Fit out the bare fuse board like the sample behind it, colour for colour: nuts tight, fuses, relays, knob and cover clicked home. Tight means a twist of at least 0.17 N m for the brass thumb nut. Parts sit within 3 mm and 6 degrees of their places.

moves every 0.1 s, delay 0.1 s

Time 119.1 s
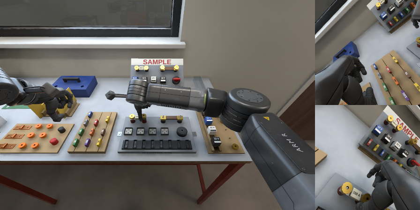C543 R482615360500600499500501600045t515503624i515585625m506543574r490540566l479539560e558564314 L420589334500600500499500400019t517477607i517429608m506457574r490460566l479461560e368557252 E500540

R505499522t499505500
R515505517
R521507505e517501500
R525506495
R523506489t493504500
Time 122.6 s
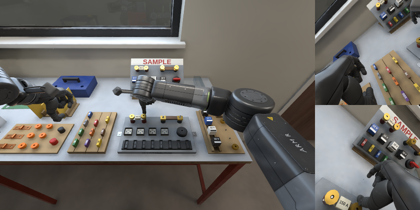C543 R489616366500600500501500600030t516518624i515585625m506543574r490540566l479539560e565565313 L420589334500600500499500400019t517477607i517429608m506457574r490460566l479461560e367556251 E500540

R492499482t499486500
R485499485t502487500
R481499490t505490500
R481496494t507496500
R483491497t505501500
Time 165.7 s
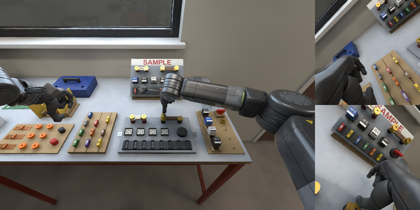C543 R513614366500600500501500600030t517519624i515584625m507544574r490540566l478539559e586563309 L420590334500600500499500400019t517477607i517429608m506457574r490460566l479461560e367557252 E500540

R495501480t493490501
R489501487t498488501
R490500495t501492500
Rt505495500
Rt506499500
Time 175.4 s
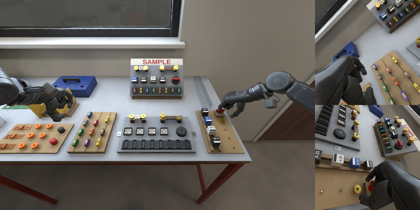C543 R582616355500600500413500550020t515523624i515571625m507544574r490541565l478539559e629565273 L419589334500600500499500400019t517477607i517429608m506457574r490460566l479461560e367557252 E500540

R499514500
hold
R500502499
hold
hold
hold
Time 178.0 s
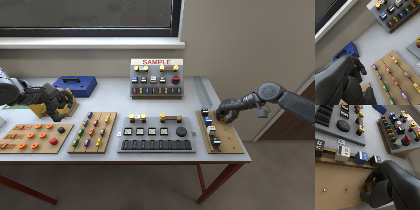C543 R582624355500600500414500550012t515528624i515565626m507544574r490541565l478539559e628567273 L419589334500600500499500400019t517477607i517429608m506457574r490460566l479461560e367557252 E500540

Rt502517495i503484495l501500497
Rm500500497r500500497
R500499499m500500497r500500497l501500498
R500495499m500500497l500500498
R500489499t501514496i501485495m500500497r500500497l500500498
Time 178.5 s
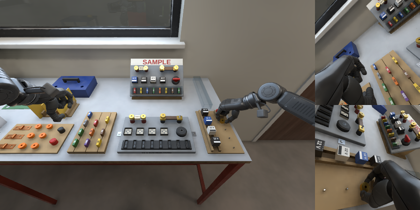C543 R582624355500600500414500550008t515531624i517564625m507544570r490541561l479539556e628567273 L419589334500600500499500400019t517477607i517429608m506457574r490460566l479461560e367557252 E500540

R499476500
R496464501m500500497r500501497l500501498
R487459500500503500500
R473466499500509500500m500500497l500501498e499486504
R460478498500514500500m500500497r499501498e497488507
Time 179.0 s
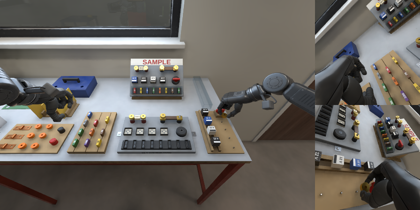C543 R579611355500600500415500552008t515530624i515563625m507544566r490541558l479540553e628563273 L419589334500600500499500400019t517477607i517429608m506457574r490460566l479461560e367557252 E500540

R450489499500518500500e494491511
R446495499500519500500m500501499r499501499l500501499e489494518
R444496499500520500500e486494521
R445496498500520501500e482495525
R445497496500520501500
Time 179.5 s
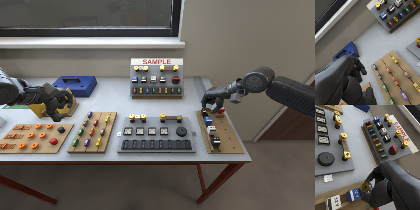C543 R555607355501600500434500575009t515530624i515563625m507545563r490542556l478541551e623559282 L419589334500600500499500400019t517477607i517429608m506457574r490460566l479461560e367557252 E500540

R447497497500520501500
R449495499500520500500
R457498500500517500500
R472504499500511500500
R486510498500506500500
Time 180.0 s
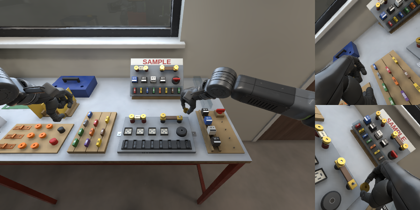C543 R531606355500600500459500591009t515531624i515563625m507545563r490542556l478541551e610559295 L419589334500600500499500400019t517477607i517429608m506457574r490460566l479461560e367557252 E500540

R496510498
R500507498
hold
R501501499
hold
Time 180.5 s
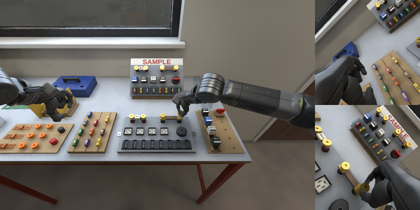C543 R529609354500600500463500593009t515531624i515563625m507545563r490542556l478541551e609560296 L419589334500600500499500400019t517477607i517429608m506457574r490460566l479461560e367557252 E500540

hold
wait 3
R502498499
hold
hold
hold
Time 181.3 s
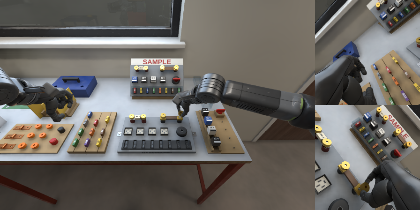C543 R529609354500600500462500593009t515531624i515563625m507545563r490542556l478541551e609560296 L419589334500600500499500400019t517477607i517429608m506457574r490460566l479461560e367557252 E500540

hold
R501501499
R501504500
R501505500
R500503500
R500502499
R500502499
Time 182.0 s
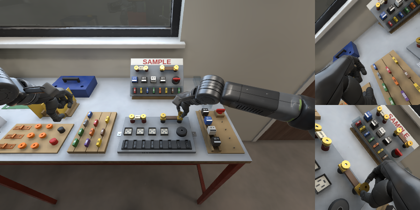C543 R529611354500600500462500593009t515530624i515563625m507545563r490542556l478541551e609561296 L419589334500600500499500400019t517477607i517429608m506457574r490460566l479461560e367557252 E500540

R501502498
R501502497
R502502498
R503502500
R502502501
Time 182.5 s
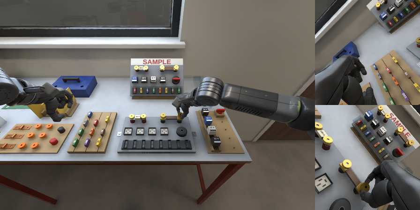C543 R529612354500600500462500593009t515531624i515563625m507545563r490542556l478541551e609562296 L419589334500600500499500400019t517477607i517429608m506457574r490460566l479461560e367557252 E500540

R501502501
R501502500
R501502499500503500500
R501502499500516500500
R501502499500531500500
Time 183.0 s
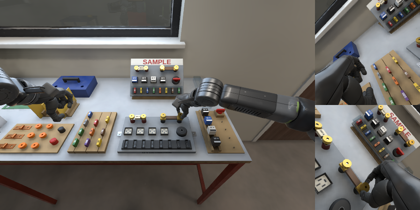C543 R529613355500600500465500594009t515530624i515563625m507545563r490542556l478541551e608563297 L419589334500600501499501400019t517477607i517429608m506457574r490460566l479461560e367557252 E500540

R501501499500541500500
R501501499500544500500
R501501499500544500500
R501501499501544499500
R501501500501545499500
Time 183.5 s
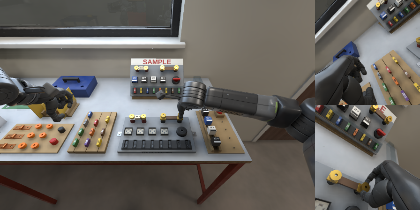C543 R529613354499600500530500596009t515530624i515563625m507545563r490542556l478541551e596565305 L419589334500600500499500400019t517477607i517429608m506457574r490460566l479461560e367557252 E500540

R501500499500542499500
R501500499500528499500
R501501499500513499500
hold
hold
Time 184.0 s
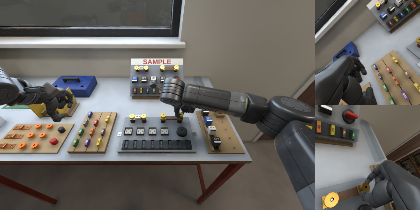C543 R529613354501600501570499572009t514530624i515563625m507545563r490542556l478541551e586568308 L420589334500600500499500400019t517477607i517429608m506457574r490460566l479461560e367557252 E500540

hold
R501499499
hold
hold
hold
R501499499
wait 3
Rt501511497i501490497
Rt500503499i500497499
Rt500499500i500501500
Rt500499500i500501500
Rt500498500i500502500
Rt500498500i500502500
Rt500493500i500507500m500499502r500499502l500499501
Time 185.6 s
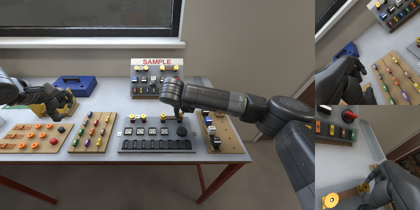C543 R529613354501600501570499572013t514528624i515566625m507545563r490542556l478541551e585568309 L419589334500600500499500400019t517477607i517429608m506457574r490460566l479461560e367557252 E500540

Rt501490500i500509500m500499505r500499504l500499503
Rm499500506
Ri500505500m499500506r500499507l501499505
Rm500500506r500499505
Rm500499505r500499505l500500503
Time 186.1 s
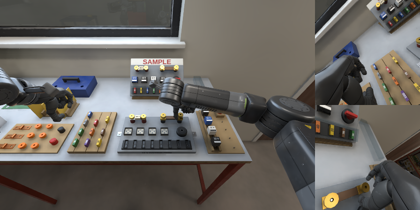C543 R529613354501600501570499572027t515518624i515576625m506544571r490540563l478540557e585568309 L419589334500600500499500400019t517477607i517429608m506457574r490460566l479461560e367557252 E500540

R502499502500498500500t500497501i500503501l500500502
R505499511500492501500t500492501i500508501e508492498
R507500521499485501500e512489497
R505499527499480501500l501500501
R502499526500479501500
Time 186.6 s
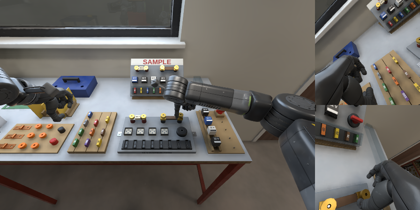C543 R531613361500600499557500582040t516508625i515584626m506543574r490540566l478540559e589565308 L419589334500600500499500400019t517477607i517429608m506457574r490460566l479461560e367557252 E500540

R505499523501479501500
R511499516501479500500
R514500503501479500500t497505499
R512500490500479500500t494504499
R505501480500478500500t492501499
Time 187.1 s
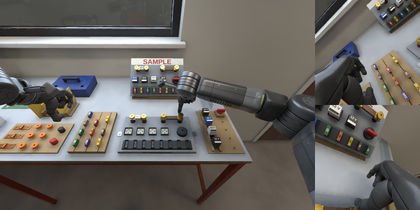C543 R534613366500600500526500597034t519515624i515584626m506543574r490540566l479540559e597564303 L420589334500600500499500400019t517477607i517429608m506457574r490460566l479461560e367556251 E500540

R496501476500479500500t492496500e519498489
R486501477500482501500t495491500
R479500484500487501500t500490500
R478499498t503492500
R482498510t504496501
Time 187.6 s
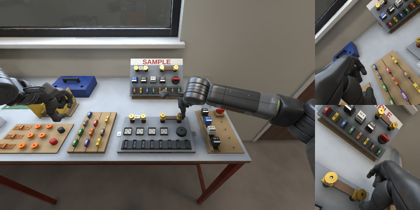C543 R528613360500600500501500600041t511508623i515584626m506543574r490540566l479540559e600564302 L419589334500600501499501400019t517477607i517429608m506457574r490460566l479461560e367557252 E500540

R492499518500500500500t504499501
R501500521t504504501
R511500519t502506500
R519500514500500500500t499508500
R522500502t497508500
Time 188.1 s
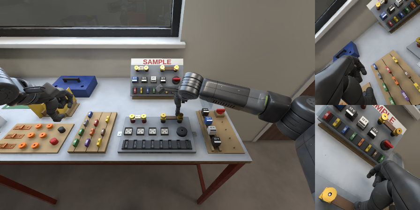C543 R528613368500600500501500600041t521508624i515584626m506543574r490540566l479540559e597565304 L420589334500600500499500400019t517477607i517429608m506457574r490460566l479461560e367557252 E500540

R520500489t495504500
R511499477t495501500e517498490
R503500473t495496500e511498493
R493501475t497491500e503499498
R485502483t501489501
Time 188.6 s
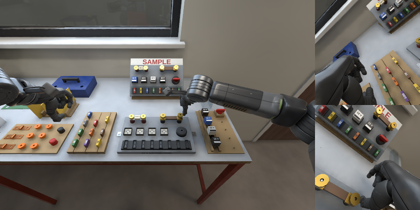C543 R532614361500600500500500600033t510515624i515584626m506543574r490540566l479540559e603564300 L419589334500600501499501400019t517477607i517429608m506457574r490460566l479461560e367557251 E500540

R481501497t503491501
R483500509t503495500
R490499518t503500500
R499498521t502503500
R510498520t501506500
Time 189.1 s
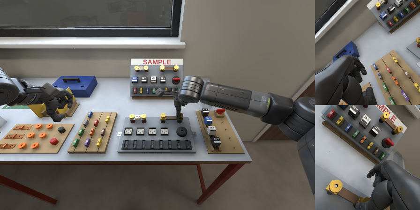C543 R525614365500600499500501600045t517503624i515584626m506543574r490540566l479540559e597565304 L419590334500600500499500400019t517477607i517429608m506457574r490460566l479461560e367557252 E500540

R518499515t499507500
R521499503t496507500
R520500490t494504500
R512500478t494501500
R503500474t495496500e510499494
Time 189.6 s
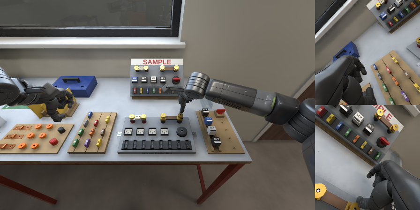C543 R532614365500600500501500600030t516518624i515584626m506543574r490540566l479540559e602565301 L419590334500600500499500400019t517477607i517429608m506457574r490460566l479461560e367557251 E500540

R492500476t496492500e502498499
R484499483t501490500e494498504
R481499496t504491500
R483499509t506494500
R492500518t505497500
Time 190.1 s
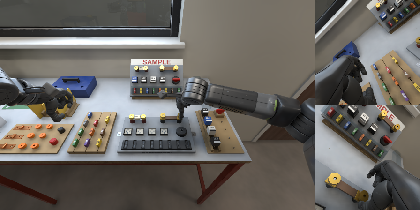C543 R526614361500600500500500600044t512504624i515584626m506543574r490540566l479540559e599565303 L419589334500600501499501400019t517477607i517429608m506457574r490460566l479461560e367557252 E500540

R500500521t504502501
R510500519t502504501
R517500514t499507501
R521500503t496509500
R520501491t492507500
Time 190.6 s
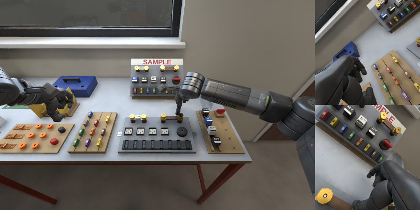C543 R530614368500600500501500600039t523510625i515584626m506543574r490540566l479540559e599565303 L420590334500600500499500400019t517477607i517429608m506457574r490460566l479461560e368557252 E500540

R513501479t492502500
R504501473t492497500e512498493
R493501474t494491500
R484500482t499488500
R481499496t503489500
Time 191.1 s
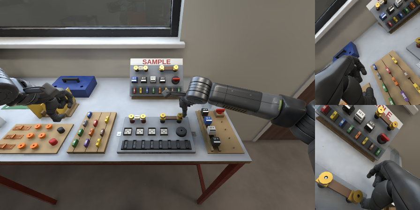C543 R530614360500600500500500600037t508512624i515584626m506543574r490540566l479540559e602564301 L419589334500600501499501400019t517477607i517429608m506457574r490460566l479461560e367557252 E500540

R482499509t505493500
R491500518t505497500
R500501521t506503500
R511500519t504506500
R519500513t500508500
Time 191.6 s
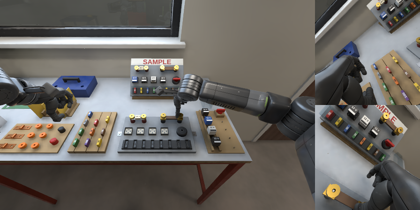C543 R526614367500600499500501600046t520502624i515584626m506543574r490540566l479540559e597565304 L419589334500600500499500400019t517477607i517429608m506457574r490460566l479461560e367557252 E500540

R522499501t497508501
R521500490t492506500
R513501479t491501500
R504501475t492495500e512497493
R495501479t494491500e504497498
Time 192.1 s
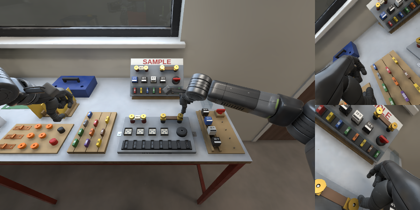C543 R533614363500600500501500600030t513518624i515584626m506543574r490540566l479540559e602565300 L419589334500600500499500400019t517477607i517429608m506457574r490460566l479461560e367557251 E500540

R489500488t499489500
R491500495t502491500
Rt505494501
Rt507497501
Rt507500501
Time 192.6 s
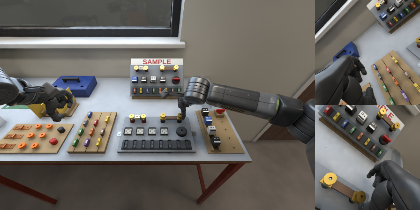C543 R530614361500600500500500600044t510504624i515584626m506543574r490540566l479540559e602564301 L419589334500600500499500400019t517477607i517429608m506457574r490460566l479461560e367557252 E500540

Rt507502501
R495499500t505504501
R487498503t504505500
R486498509t502506500
R493498517t502508500
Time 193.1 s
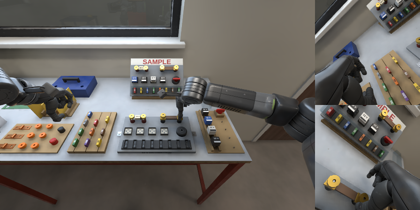C543 R526614362500600500500500600043t518506624i515584626m506543574r490540566l479540559e598564303 L419589334500600501499501400019t517477607i517429608m506457574r490460566l479461560e367557252 E500540

R505499519t500507500
R515499517
R520499506t498503500
R520500494t497499500
R513500483t497498500
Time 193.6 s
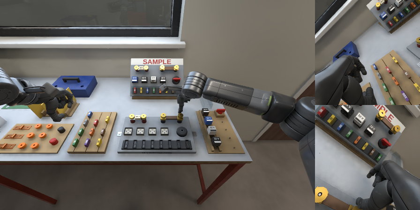C543 R531614367500600500500500600035t518514624i515584626m506543574r490540566l479540559e600565302 L419589334500600500499500400019t517477607i517429608m506457574r490460566l479461560e367556252 E500540

R506500476t497495500
R497501475t498492500
R488500479t501490500e498499501
R482499491t503491500e489498507
R481498504t502496500e483498511
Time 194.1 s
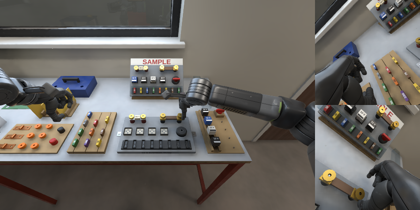C543 R529614359500600500500500600041t514508624i515584626m506543574r490540566l479540559e602565301 L419589334500600501499501400019t517477607i517429608m506457574r490460566l479461560e367557252 E500540

R486500514t501501500e484500510
R495500520t500503500e488500507
R506499520t500505500e496499502
R515499517t498506500
R520500508t496507500
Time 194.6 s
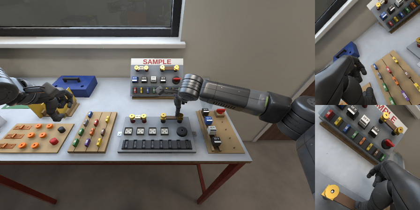C543 R527614367500600499500501600043t522506624i515584626m506543574r490540566l479540559e597564304 L420589334500600501499501400019t517477607i517429608m506457574r490460566l479461560e368557252 E500540

R522500497t493507500
R518501485t490503500
R510501476t491498500
R499501476t492492500
R490499484t497491500
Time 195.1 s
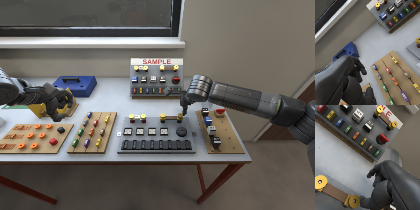C543 R532615362500600500501500600034t511515624i515584626m506543574r490540566l479540559e603565300 L419589334500600500499500400019t517477607i517429608m506457574r490460566l479461560e367557251 E500540

R489498494t500493500
Rt503495501
Rt504497501
Rt505500501
Rt506502500
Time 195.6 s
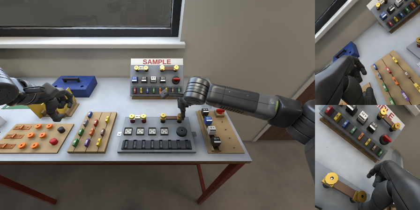C543 R530614360500600500500500600043t510505624i515584626m506543574r490540566l479540559e601565301 L419589334500600500499500400019t517477607i517429608m506457574r490460566l479461560e367557252 E500540

Rt506503500
Rt506504500
R500499498t506504500
R500499493500497500500t506505500
R501499488500493500500t503501500i500498499
R505499488500487500500t499499500i500497499
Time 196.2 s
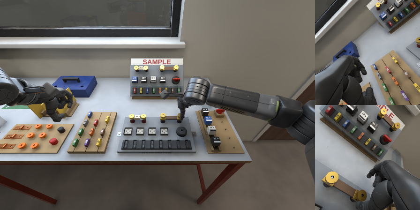C543 R530614359500600500498500600040t517508624i515584626m506543574r490540566l479540559e603565300 L419589334500600500499500400019t517477607i517429608m506457574r490460566l479461560e367557252 E500540

R507500491500482501500i500494500e518496488
R504500493500479501500t498498500i500490500
R500499493500479500500t499505500i500497500
R497499494500479500500t500513500i501493499m500500498r500501498l500500499
R496499496500478501500t500506500i500497500m500500501r500501500l500499501
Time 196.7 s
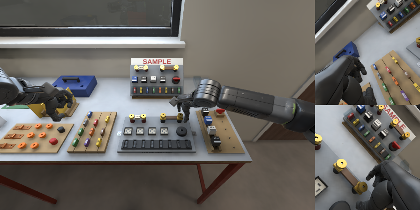C543 R530614355500600500468500595036t515509624i515575625m506543574r490540566l479540559e609564296 L419589334500600500499500400019t517477607i517429608m506457574r490460566l479461560e367556252 E500540

R497499497500478501500t500507500i500496500m500500501r500500501
R497498498500480501500m500500501
R498499498501488500500t500504500
R500499499500495500500t500504500
Rt500505500
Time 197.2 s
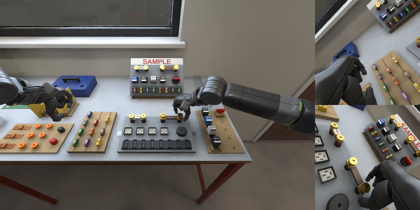C543 R528614354500600500442500581024t515518624i515571625m506543574r490540566l479539560e611564294 L419589334500600500499500400019t517477607i517429608m506457574r490460566l479461560e367556252 E500540

Rt500503500i500497500r500500499l500500499
Rt499500500i500501500
Rt500504500i500496500
R502498499t500510500i500491500l501500500
R503498499t500512500i500489500r500500501
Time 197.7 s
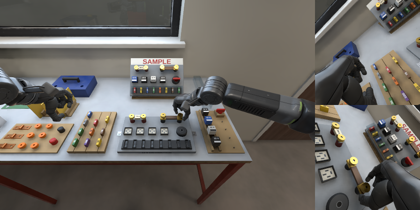C543 R529614354500600499441500581015t515525624i516568625m506543574r490540565l478539559e611564294 L419589334500600500499500400019t517477607i517429608m506457574r490460566l479461560e367556252 E500540

Rt500506500i500494500
Rt501507498i501493498m500500499r500500499l500501499
R502499499t502518493i503481492m500500497r500500497l500500498
R502499499501507500500t503529487i505471486l501500497
R502498498501518500500m500500497r500500497l501500497
R502498498500526500500t503529488i505470487m500500497r500500497e494498505
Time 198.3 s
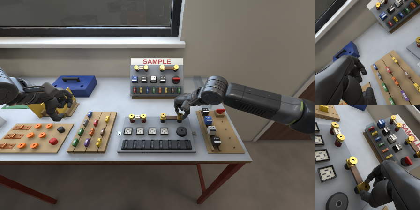C543 R529614354500600500446500584007t515532623i516563625m506544572r490540563l479539557e611564294 L419589334500600500499500400019t517477607i517429608m506457574r490460566l479461560e367556251 E500540

R502498499500529500500i504470486m500500497r500500497l501500498
R502498499500530500500m500500497r500500497l500500498
R502498499500531500500t506528488m500500497l500500498
R502498499500531499500m500500497r500501497l500500498
R502498499500530499500e480499514
